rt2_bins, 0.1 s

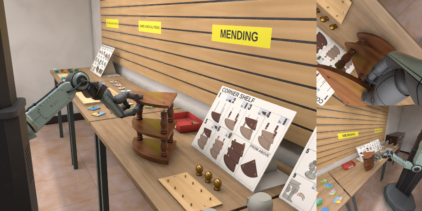R 326 -468 238, 34 -94 9, 3 -9 -100, 5, tips 20 42 148, 30 67 150, 9 67 149, -13 52 67. Base. Camera -854 -305 576, 94 -19 -29, -20 -98 0

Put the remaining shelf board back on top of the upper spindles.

0 128 128 127 128 128 128 255 128 128 128 128 128 128 128 128 128 128 128 128 128 128 128
